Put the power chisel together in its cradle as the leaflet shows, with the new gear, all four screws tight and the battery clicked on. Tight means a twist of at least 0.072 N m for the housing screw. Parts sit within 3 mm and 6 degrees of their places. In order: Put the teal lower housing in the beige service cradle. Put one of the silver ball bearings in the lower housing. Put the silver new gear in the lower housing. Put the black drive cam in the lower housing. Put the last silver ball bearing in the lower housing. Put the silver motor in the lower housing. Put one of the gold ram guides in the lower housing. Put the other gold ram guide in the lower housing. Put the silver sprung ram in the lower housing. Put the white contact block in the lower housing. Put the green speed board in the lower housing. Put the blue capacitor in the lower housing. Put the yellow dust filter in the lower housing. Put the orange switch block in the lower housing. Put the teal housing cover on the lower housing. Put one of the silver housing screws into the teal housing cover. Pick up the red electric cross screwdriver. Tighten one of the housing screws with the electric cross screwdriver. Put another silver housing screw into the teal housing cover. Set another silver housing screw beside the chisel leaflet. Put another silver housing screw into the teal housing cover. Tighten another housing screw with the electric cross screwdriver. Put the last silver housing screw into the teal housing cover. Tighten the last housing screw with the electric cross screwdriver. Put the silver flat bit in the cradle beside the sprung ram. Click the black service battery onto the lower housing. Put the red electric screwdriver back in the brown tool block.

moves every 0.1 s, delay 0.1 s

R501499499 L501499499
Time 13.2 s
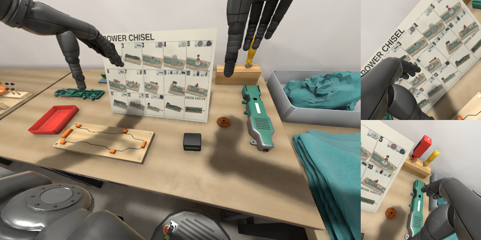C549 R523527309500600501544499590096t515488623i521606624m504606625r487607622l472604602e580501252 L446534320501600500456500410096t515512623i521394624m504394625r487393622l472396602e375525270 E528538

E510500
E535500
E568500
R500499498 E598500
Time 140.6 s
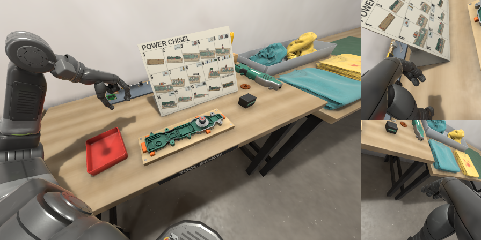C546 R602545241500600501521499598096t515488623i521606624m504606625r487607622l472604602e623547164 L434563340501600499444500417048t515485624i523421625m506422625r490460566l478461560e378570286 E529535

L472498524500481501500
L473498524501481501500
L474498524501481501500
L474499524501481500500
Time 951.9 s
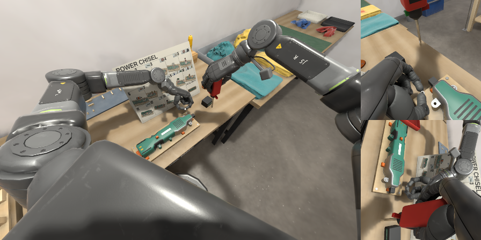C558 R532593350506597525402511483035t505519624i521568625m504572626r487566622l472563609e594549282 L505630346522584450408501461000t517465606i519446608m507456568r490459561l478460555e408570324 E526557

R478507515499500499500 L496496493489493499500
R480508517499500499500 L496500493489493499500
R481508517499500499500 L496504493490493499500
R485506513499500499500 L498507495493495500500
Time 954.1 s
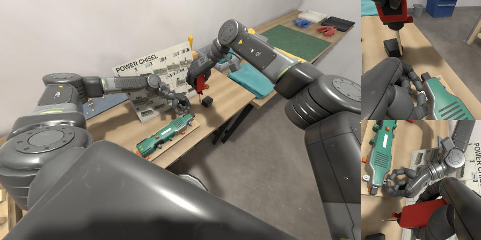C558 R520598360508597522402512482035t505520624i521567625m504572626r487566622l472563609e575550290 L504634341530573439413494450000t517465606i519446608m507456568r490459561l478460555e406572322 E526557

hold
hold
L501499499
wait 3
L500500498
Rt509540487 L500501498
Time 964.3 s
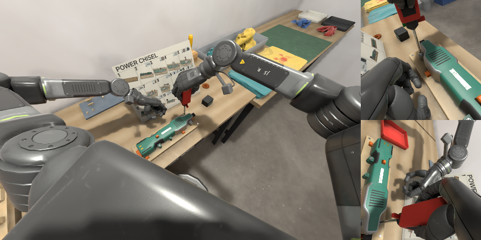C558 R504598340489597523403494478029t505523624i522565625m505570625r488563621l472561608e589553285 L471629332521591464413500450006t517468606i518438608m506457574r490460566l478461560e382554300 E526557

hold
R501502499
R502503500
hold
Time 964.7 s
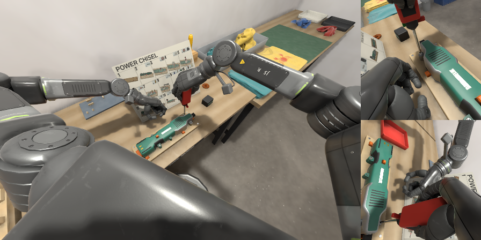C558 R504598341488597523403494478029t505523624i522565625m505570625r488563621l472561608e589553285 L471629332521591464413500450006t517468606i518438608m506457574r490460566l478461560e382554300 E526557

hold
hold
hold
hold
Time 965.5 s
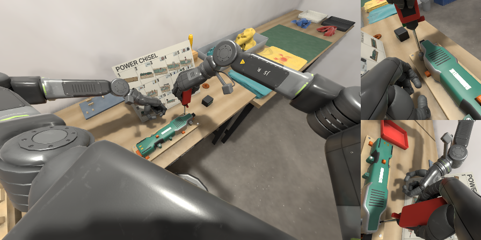C558 R504598341488597523403493478029t506523624i522565625m505570625r487563622l472561608e589553285 L471629332521591464413500450006t517468606i518438608m506457574r490460566l478461560e382554300 E526557

Rr500498500
hold
hold
Rm499483493r500498500
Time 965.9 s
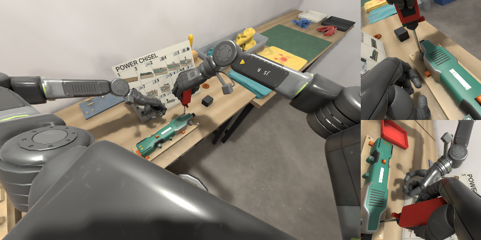C558 R504598341488597523403494478029t506523624i522565625m505570625r487562622l472561608e589553285 L471629332521591464413500450006t517468606i518438608m506457574r490460566l478461560e382554300 E526557

hold
R501503499
hold
R501503498
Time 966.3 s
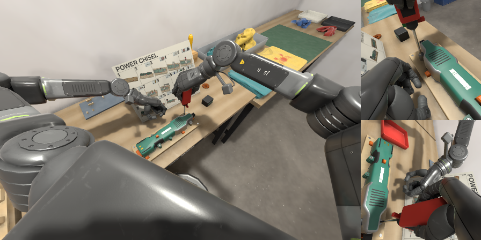C558 R504598341489597523403494478029t506523624i522565625m505570625r487562622l472561608e588553285 L471629332521591464413500450006t517468606i518438608m506457574r490460566l478461560e382554300 E526557

hold
R501503499
hold
R501503499500500500500
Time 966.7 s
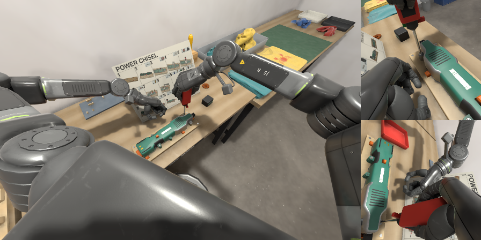C558 R504598340489597523403494478029t506523624i522565625m504570625r487562622l472561608e588553285 L471629332521591464413500450006t517468606i518438608m506457574r490460566l478461560e382554300 E526557

hold
hold
hold
hold
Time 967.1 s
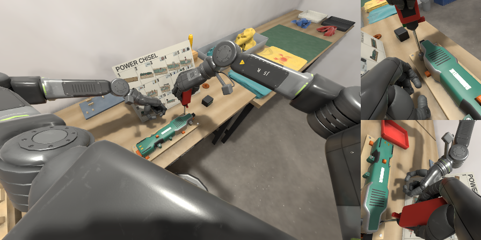C558 R504598340489597523403494478029t506523624i522565625m504570625r487562622l472561608e589553285 L471629332521591464413500450006t517468606i518438608m506457574r490460566l478461560e382554300 E526557

R501503499
hold
hold
hold
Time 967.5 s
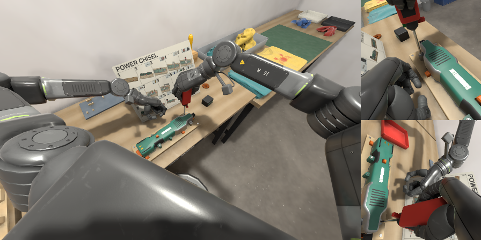C558 R504598340489597523403494478029t506523624i522565625m504570625r487562622l472561608e589553285 L471629332521591464413500450006t517468606i518438608m506457574r490460566l478461560e382554300 E526557

hold
hold
hold
hold
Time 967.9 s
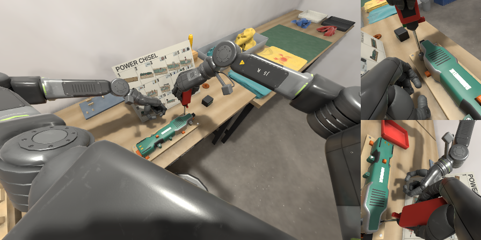C558 R504598340489597523403494478029t506523624i522565625m504570625r487562622l472561608e589553285 L471629332521591464413500450006t517468606i518438608m506457574r490460566l478461560e382554300 E526557

R501503498
hold
R501504499
hold
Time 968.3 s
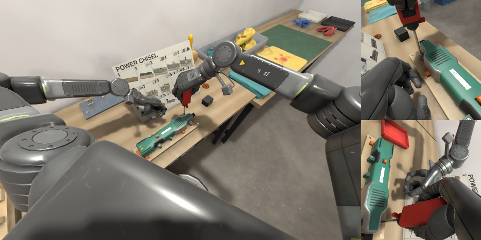C558 R504598340489597523403494478029t506523624i522565625m504570625r487562622l472561608e589553285 L471629332521591464413500450006t517468606i518438608m506457574r490460566l478461560e382554300 E526557

hold
hold
hold
hold
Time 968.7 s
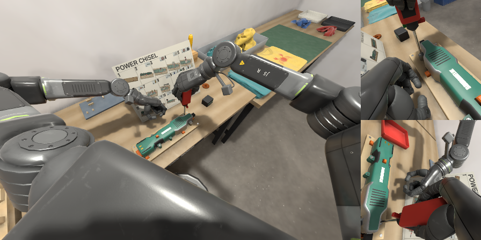C558 R504598340489597523403494478029t506523624i522565625m504570625r487562622l472561608e589553285 L471629332521591464413500450006t517468606i518438608m506457574r490460566l478461560e382554300 E526557

hold
hold
hold
hold
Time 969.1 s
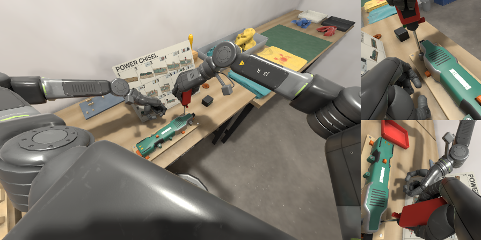C558 R504599340489597523403494478029t506523624i522565625m504570625r487562622l472561608e589553285 L471629332521591464413500450006t517468606i518438608m506457574r490460566l478461560e382554300 E526557

Rt509538487m500483494
hold
hold
hold
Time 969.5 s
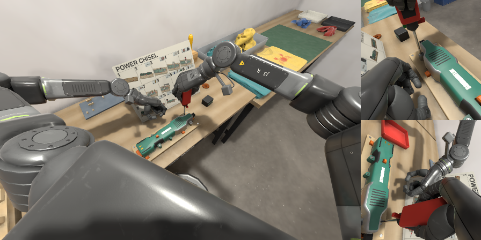C558 R504599340489597523403494478029t505523624i522565625m504570625r487562623l472561608e589553285 L471629332521591464413500450006t517468606i518438608m506457574r490460566l478461560e382554300 E526557

hold
hold
hold
hold
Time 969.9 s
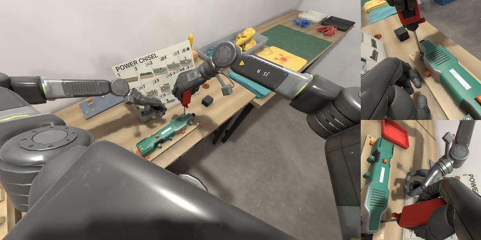C558 R504599340489597523403494478029t505523624i522565625m504570626r487562623l472561608e589553285 L471629332521591464413500450006t517468606i518438608m506457574r490460566l478461560e382554300 E526557

hold
hold
hold
hold
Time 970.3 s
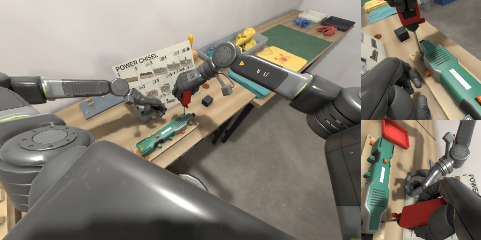C558 R504599340489597523403494478029t504523624i522564625m504570626r487562623l472561608e589554285 L471629332521591464413500450006t517468606i518438608m506457574r490460566l478461560e382554300 E526557

R501502499
R501503499t512538487i499482494r500497499
hold
R502504500
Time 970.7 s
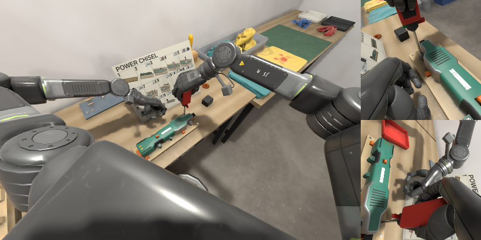C558 R504599340489597523403494478029t505523624i522564625m504570626r487561622l472561608e589554285 L471629332521591464413500450006t517468606i518438608m506457574r490460566l478461560e382554300 E526557

hold
hold
hold
hold
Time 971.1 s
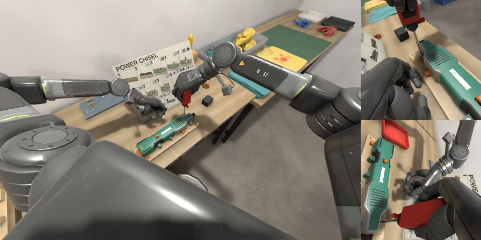C558 R504599340489597523403494478030t505523624i523564625m505570626r487561622l472561608e589554285 L471629332521591464413500450006t517468606i518438608m506457574r490460566l478461560e382554300 E526557

R501504499
hold
Rt513539487r501498499
hold
